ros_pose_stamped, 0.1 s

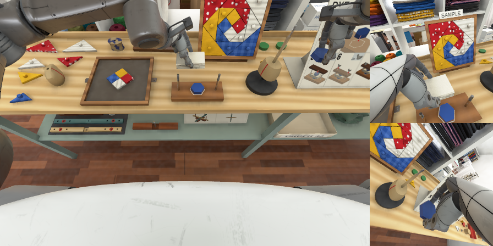R 507 -392 1082, -7 -24 -97, 96 -27 0, 28, tips 13 19 134, 16 78 136, 7 48 68, -11 47 60. L 584 -21 1004, 2 -47 -88, -100 -3 -1, 35, tips 13 -15 134, 16 -85 135, 7 -48 68, -11 -47 60. Base. Head 0 62. Camera 119 -1 1389, 47 0 -88, 0 -100 0
right_pose: {position: {x: 0.5070, y: -0.3915, z: 1.0821}, orientation: {x: 0.789, y: 0.601, z: -0.101, w: 0.076}}
right_gripper: {position: 0.0279}
right_thumb: {thumb_x: 0.0134, thumb_y: 0.0189, thumb_z: 0.1339}
right_index: {index_x: 0.0164, index_y: 0.0779, index_z: 0.1356}
right_middle: {middle_x: 0.0068, middle_y: 0.0482, middle_z: 0.0678}
right_ring: {ring_x: -0.0108, ring_y: 0.0467, ring_z: 0.0602}
left_pose: {position: {x: 0.5835, y: -0.0212, z: 1.0037}, orientation: {x: 0.696, y: -0.675, z: 0.177, w: 0.168}}
left_gripper: {position: 0.0349}
left_thumb: {thumb_x: 0.0128, thumb_y: -0.0154, thumb_z: 0.1342}
left_index: {index_x: 0.0163, index_y: -0.0846, index_z: 0.1354}
left_middle: {middle_x: 0.0066, middle_y: -0.0484, middle_z: 0.0680}
left_ring: {ring_x: -0.0107, ring_y: -0.0470, ring_z: 0.0601}
base: {forward: 0.0000, left: 0.0000, turn_left: 0.000}
head: {pan: -0.001, tilt: 1.082}

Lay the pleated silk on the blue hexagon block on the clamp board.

right_pose: {position: {x: 0.5070, y: -0.3921, z: 1.0820}, orientation: {x: 0.789, y: 0.601, z: -0.100, w: 0.076}}
right_gripper: {position: 0.0125}
right_thumb: {thumb_x: 0.0163, thumb_y: 0.0290, thumb_z: 0.1324}
right_index: {index_x: 0.0168, index_y: 0.0676, index_z: 0.1338}
right_middle: {middle_x: 0.0068, middle_y: 0.0482, middle_z: 0.0677}
right_ring: {ring_x: -0.0108, ring_y: 0.0468, ring_z: 0.0602}
left_pose: {position: {x: 0.5523, y: -0.0467, z: 0.9840}, orientation: {x: 0.690, y: -0.681, z: 0.173, w: 0.171}}
left_gripper: {position: 0.0196}
left_thumb: {thumb_x: 0.0137, thumb_y: -0.0276, thumb_z: 0.1328}
left_index: {index_x: 0.0172, index_y: -0.0733, index_z: 0.1345}
left_middle: {middle_x: 0.0066, middle_y: -0.0479, middle_z: 0.0683}
left_ring: {ring_x: -0.0106, ring_y: -0.0464, ring_z: 0.0604}
base: {forward: 0.0000, left: 0.0002, turn_left: 0.000}
head: {pan: -0.001, tilt: 1.080}
